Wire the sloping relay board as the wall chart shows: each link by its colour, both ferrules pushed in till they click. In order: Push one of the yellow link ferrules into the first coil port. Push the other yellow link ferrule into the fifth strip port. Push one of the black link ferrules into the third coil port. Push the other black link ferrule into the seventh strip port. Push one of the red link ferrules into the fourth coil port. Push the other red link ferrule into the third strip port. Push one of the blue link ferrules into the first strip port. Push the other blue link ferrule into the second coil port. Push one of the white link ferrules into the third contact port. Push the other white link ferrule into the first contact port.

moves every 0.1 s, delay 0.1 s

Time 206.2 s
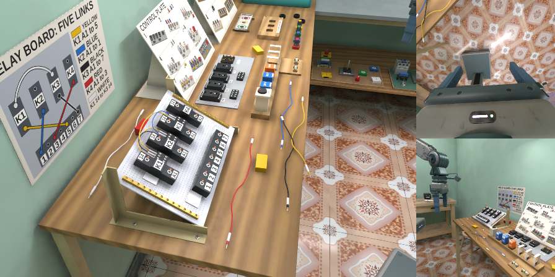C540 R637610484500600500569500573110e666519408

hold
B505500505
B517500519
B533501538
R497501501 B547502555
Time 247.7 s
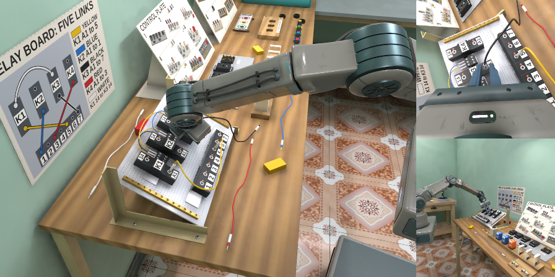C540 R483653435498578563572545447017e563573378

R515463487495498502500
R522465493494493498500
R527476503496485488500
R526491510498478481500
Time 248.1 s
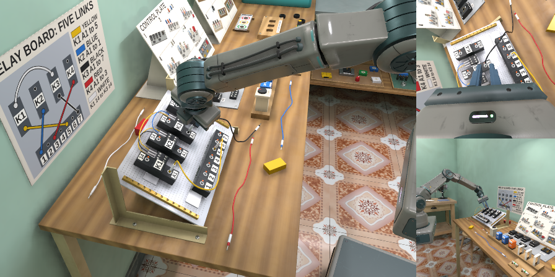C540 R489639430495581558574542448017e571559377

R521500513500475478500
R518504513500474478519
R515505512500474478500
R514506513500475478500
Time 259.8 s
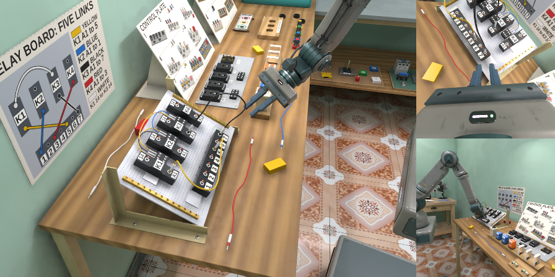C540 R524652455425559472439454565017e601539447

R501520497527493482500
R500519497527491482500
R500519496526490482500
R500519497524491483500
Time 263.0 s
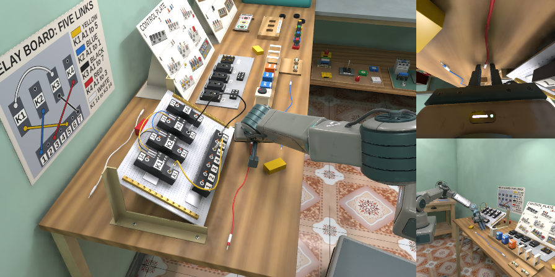C540 R528680457503576564400500505020e568596352

hold
hold
hold
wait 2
R501490500499502502500
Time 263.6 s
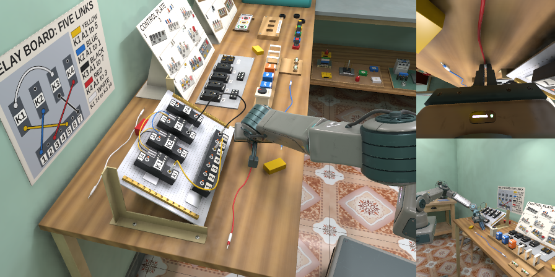C540 R528680457503576564400500505005e568597352

R502477501497504506500e504474503
R505464501493508510500e506454511
R508458502489511513500
R510456502484514515500
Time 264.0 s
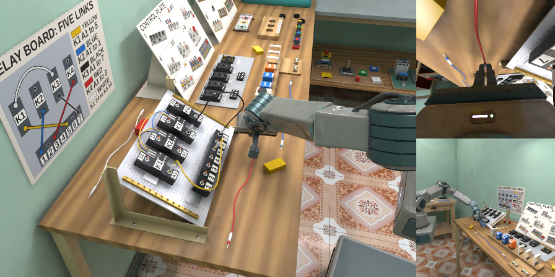C540 R529671457501580561401492511005e569587354

R510458502480516517500
R510461503477517518500
R510464503476516518500
R509465503475515518500
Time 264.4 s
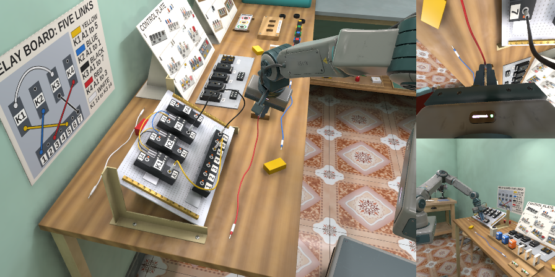C540 R533654458491592538410476537005e575560367

R509465504475514519500
R509463505476513520500
R508461505477513521500
R506459507478512522500
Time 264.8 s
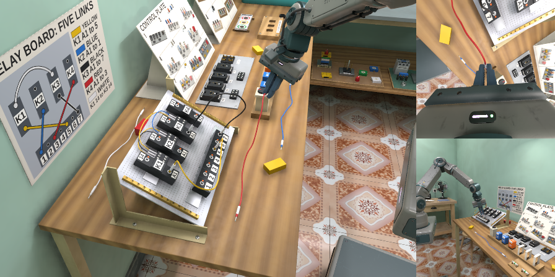C540 R536639460470595508428472564005e587539386

R502459511480510524500
R490467521484508523500
R476479529489505521500e487506532
R459504526492501519500e462524532
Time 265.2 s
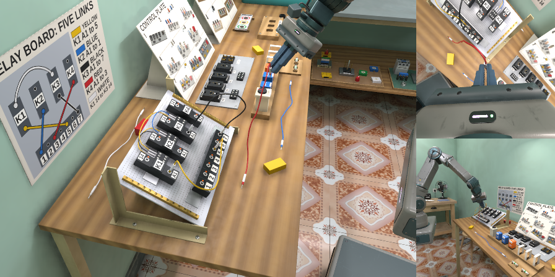C540 R537623465440579490449472581005e600529402

R448525515493497518500e452537533
R444534496492495520500e454541531
R444532478491494523500e461540524
R449526465492493522500e468536514
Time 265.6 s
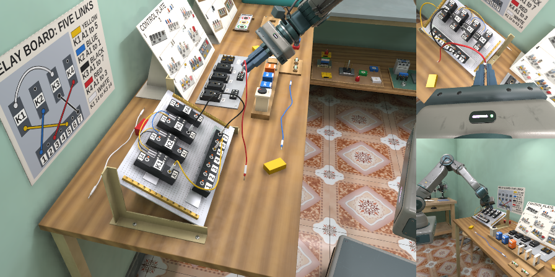C540 R517629471422559479454469584005e583542416

R455523461494493518500e472533507
R463522466497493512500e476529502
R471524474499493506500
R479524485500494502500
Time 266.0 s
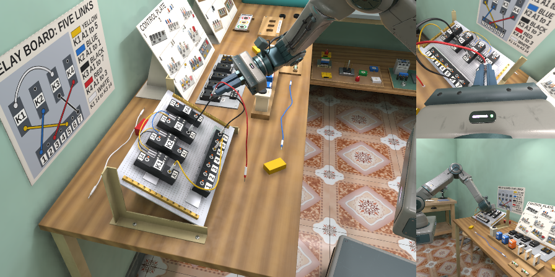C540 R500638458412536468455466583005e571555420

R485522494501496500500
R492514499501498499500
R497507500
hold
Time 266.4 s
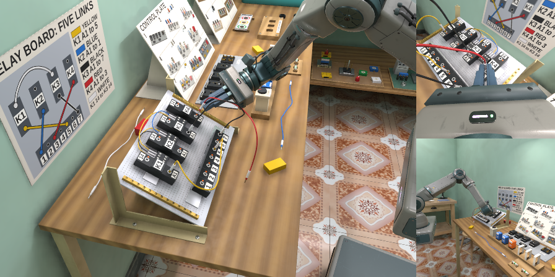C540 R491647453414534461450464579005e566563421

R500502499
hold
hold
R500500500
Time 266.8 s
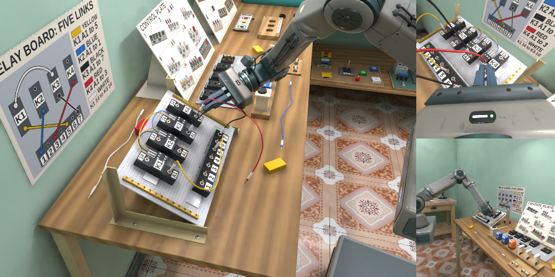C540 R491648453414534461450464579005e565564421

hold
hold
hold
hold
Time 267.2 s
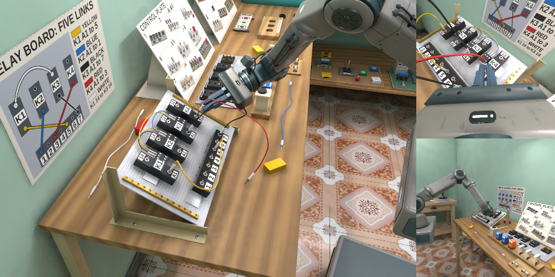C540 R491648453414534461450464579005e565564421

R499502500
R498504501
R497505501
R497505501
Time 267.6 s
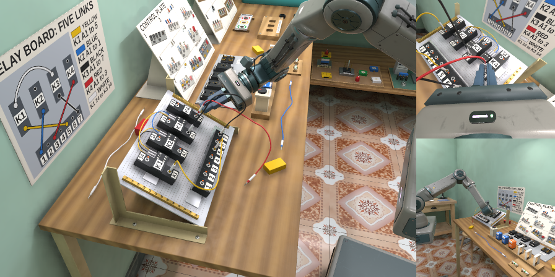C540 R490649453414534461450464579005e565564421

R498504501
R498504501
R498504501
R498505501
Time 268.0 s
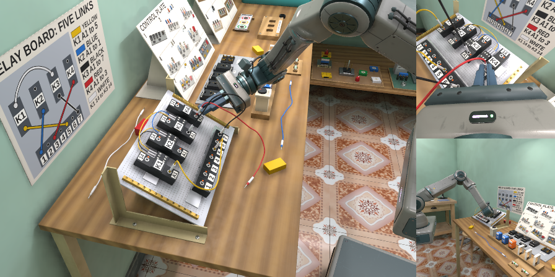C540 R489651454414534461450464579005e564566422

R498505501
R498505501
R497505501
R497506500
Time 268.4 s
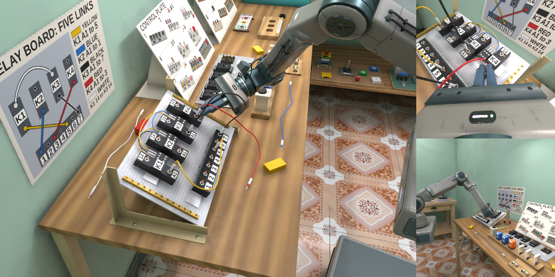C540 R489652454414533461450464579005e563568423

R500501500
R500501500500500499500
hold
hold
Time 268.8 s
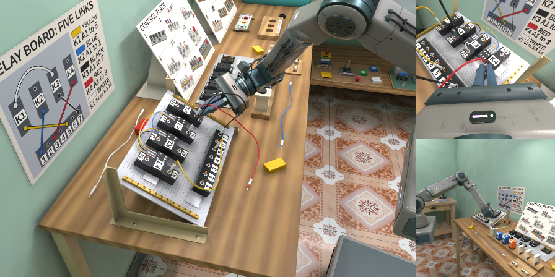C540 R489652454414533461450464579005e564568423

hold
hold
hold
hold
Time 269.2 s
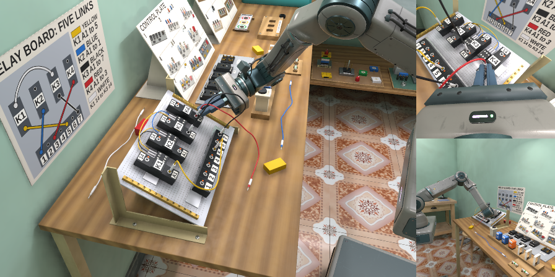C540 R489652454414533461450464579005e564568423

hold
hold
hold
hold
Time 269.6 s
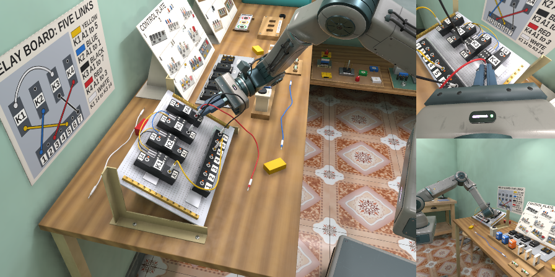C540 R489652454414533461450464579005e564568423

hold
hold
hold
hold
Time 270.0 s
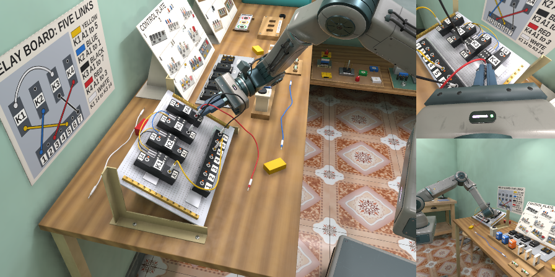C540 R489652454414533461450464579005e564568423

hold
hold
hold
hold
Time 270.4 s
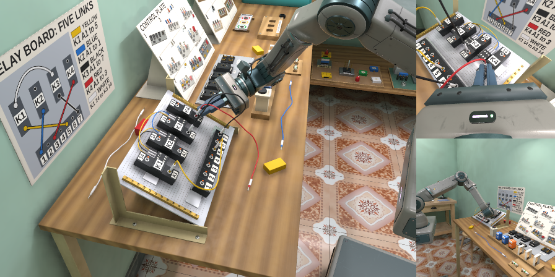C540 R489652454414533461450464579005e564568423

R499501499501500499514
R499501499501500499512
hold
hold
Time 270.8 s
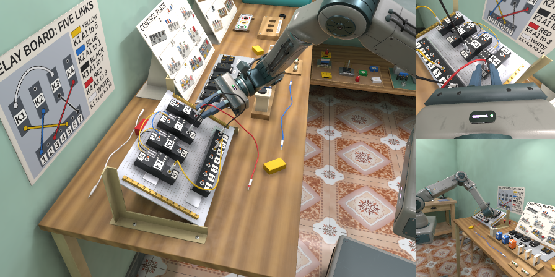C540 R488652454414534461450464579018e564568423

R504496502
R512489503499501500500
R521480504499504500500
R529472505498510501500
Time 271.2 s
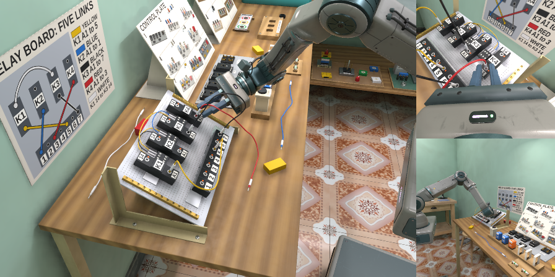C540 R490651454414534461450464579017e565566423

R531466503498516502500
R530462501500524503500e531454471
R526461497502529503500e536453459
R520464492504532503500
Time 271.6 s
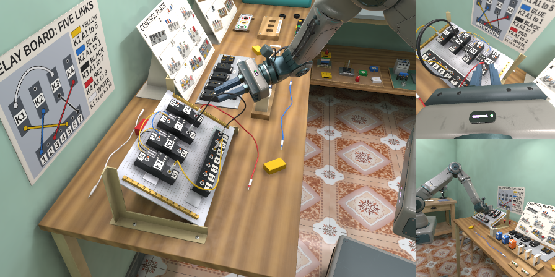C540 R501639456408532476465465587017e575549416

R514467490502532502519
R512469488497531500500
R511471485490529499500
R512474481481525499500
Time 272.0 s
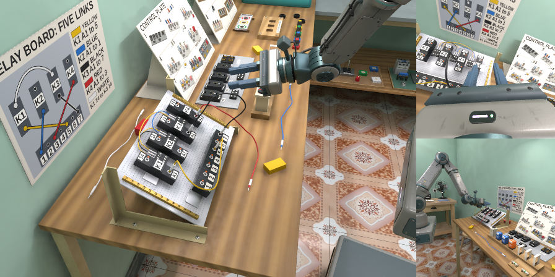C540 R509623452407529524512463592036e593533398

R511479478475521499500
R511487477471518498500
R511496476469515497500
R510506476469514496500
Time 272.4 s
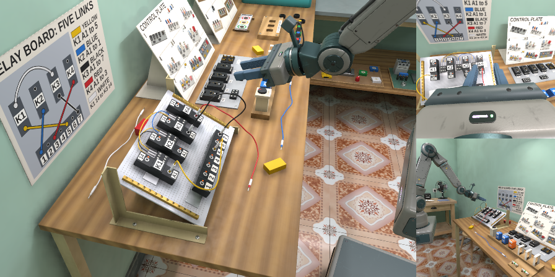C540 R515614444419542540541493591036e613523394

R510513478470513494500
R509518480470514492500
R507521484471515490500
R506523486471515489500
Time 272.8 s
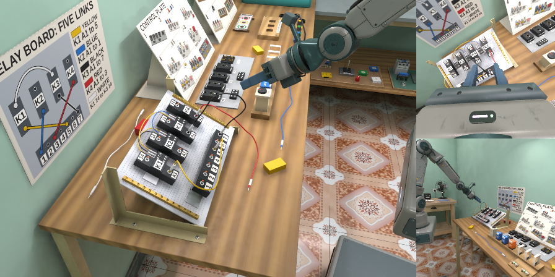C540 R519619435431565532560526576036e620520395

R506524487472516489500e482507491
R506525489473517489500e478509494
R506526490474518488500
R505525491474518488500
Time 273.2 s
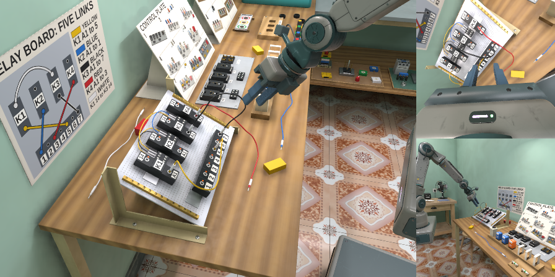C540 R521627430446582518577540549036e613523391

R505524492473517489500
R504523493472517490500
R503523493472517492500
R503523492471517493500
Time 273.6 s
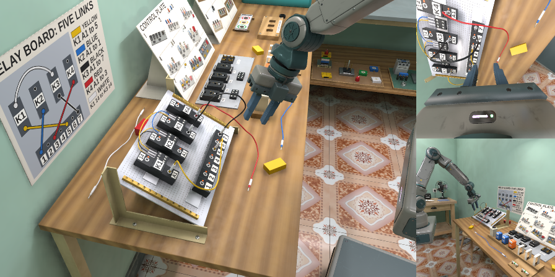C540 R524639425464593492593536507036e601528392

R504523493471517494500
R503524493470517496500
R502527492471516498500
R502532492472516498500e466529528
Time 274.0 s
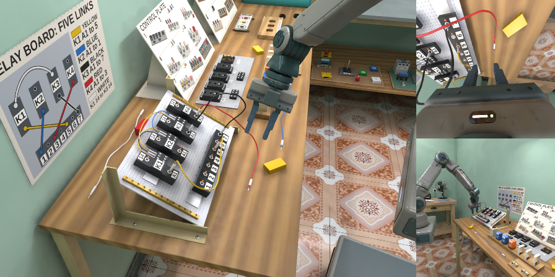C540 R525649422467586462593523470036e589535401

R501536491475513498500e465534525
R500539489483507497500
R498536489490502496500
R497530491496499496500
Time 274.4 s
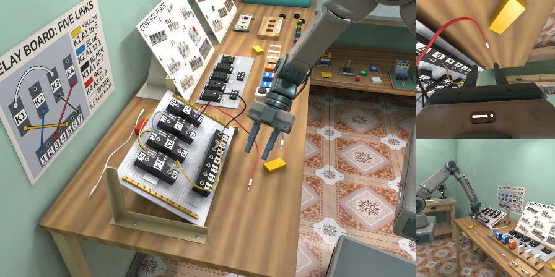C540 R525663418461571442586505449036e575548411

R497522494
R499512497500499499500
hold
R500500501
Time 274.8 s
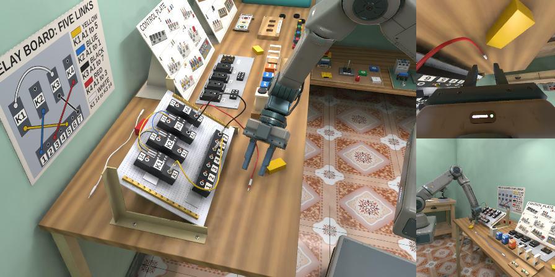C540 R524673415464570439587500450036e569556413

hold
hold
R499507497500499500484
R497513493
R496515493500499500500
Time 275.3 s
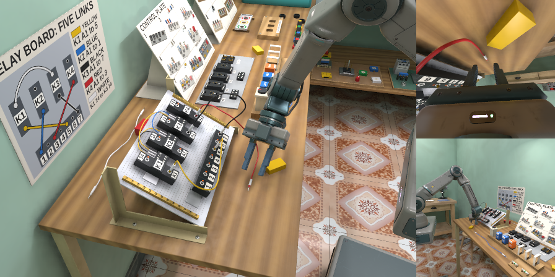C540 R524674415465570438587500450024e568557413

R496512495
R499509497
R500507499
hold
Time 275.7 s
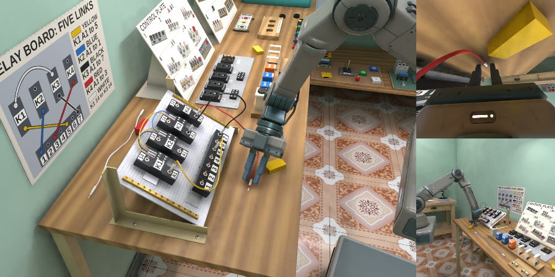C540 R522679413465570438587500451020e566561413

hold
hold
R500502500501500500480
hold
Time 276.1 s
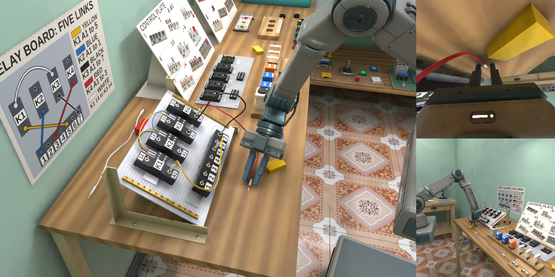C540 R522680413465570438587500451020e566561413

hold
hold
hold
hold
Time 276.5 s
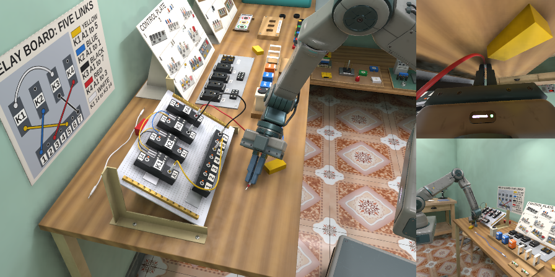C540 R522680413465570438587500451005e566561413

R499491500500501501500e503494495
R498480500502501504500
R496471499510502508500
R494469498519502512500
R493472497526501512500
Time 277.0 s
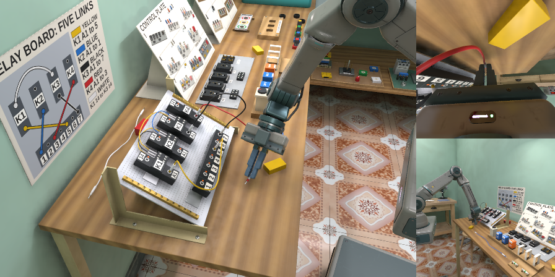C540 R521673413460572443586508450005e570555409

R492477497530500510500
R491480498532499507500
R489480498533498504500e531480457
R488479498534498502500e528486457
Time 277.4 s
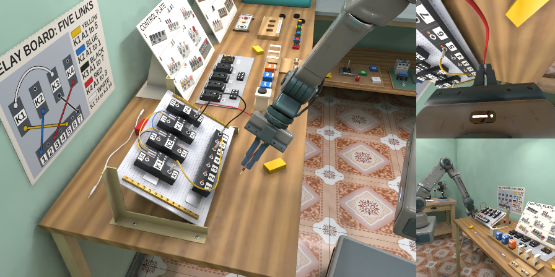C540 R518663412448582474583540460005e583540395

R487479498534498500500e524491459
R486480499534499500500e518498460
R484482500534500500500e512506459
R484484500534501499500e506514457
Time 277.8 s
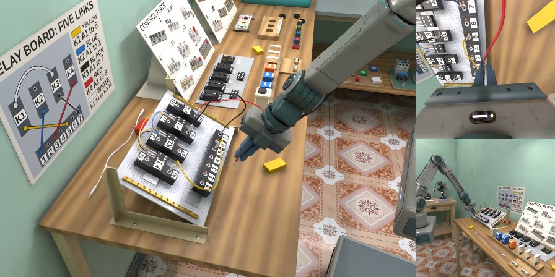C540 R513654411447584513583554486005e594536378

R483485500534502499500e501521457
R482489501534502500500e494529456
R483498501533502499500
R484510501531501498500
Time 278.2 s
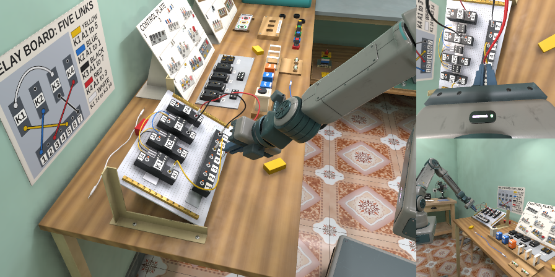C540 R507648411449569551584553511005e594544362

R485521501527500497500
R487523502518500497500
R490520503509499497500
R494512503503499499500
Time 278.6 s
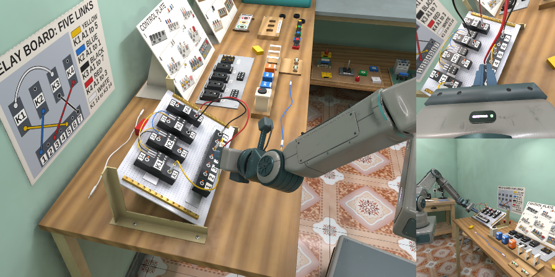C540 R501655412452548574586543528005e586563349

R498506501
R499502499500500500500
hold
hold
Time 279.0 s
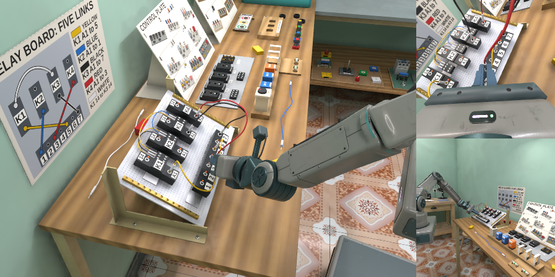C540 R499658412452546575586541530005e584567348

hold
R500500500
R499502500
R498504501
R497504501
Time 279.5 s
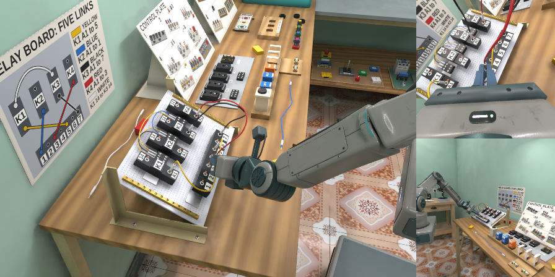C540 R499659412452546575586541530005e583567348

R497504501
R498505501
R498506501
R497505500
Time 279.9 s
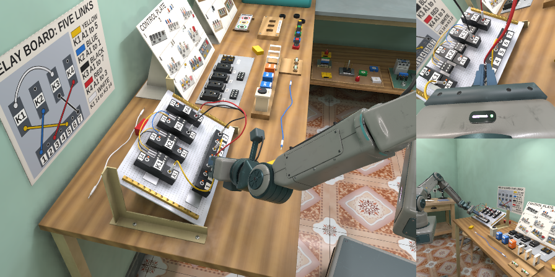C540 R498660413452546575586541530005e582569348

R497504500
R498504501
R497505500
R497506501
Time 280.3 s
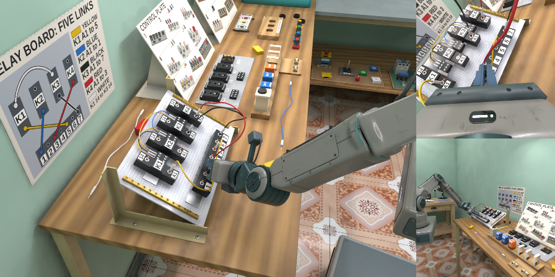C540 R497662413453546575586541530005e581571348

R500500500
hold
hold
hold
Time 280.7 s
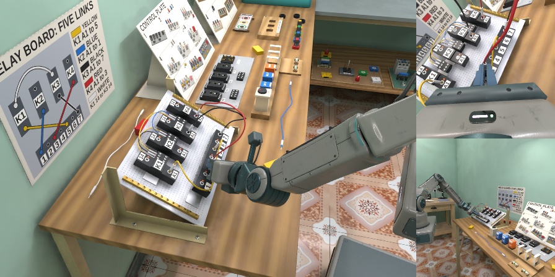C540 R497662413452546575586541530005e581570348

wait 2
R500499500
R500498500
R501498500
hold
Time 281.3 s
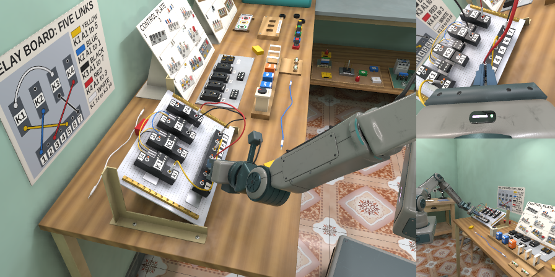C540 R497662413452546575586541530005e581570348

hold
R501500500
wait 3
R500499500500500500514
R500499500500500500512
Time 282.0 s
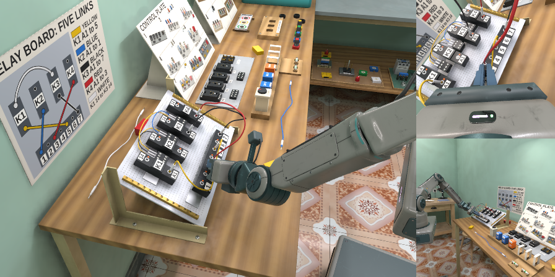C540 R497662413452546575586541530005e581570348

hold
hold
R502498497
R507492490
R513486481499499500500
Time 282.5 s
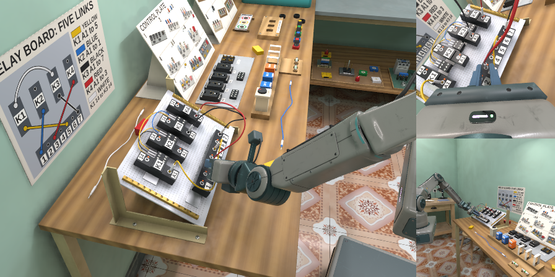C540 R497662413452546575586541530017e581570348

R519481473497498500500
R525479472493497499500
R533480481487497497500e532454514
R537486498481498495500e528450529
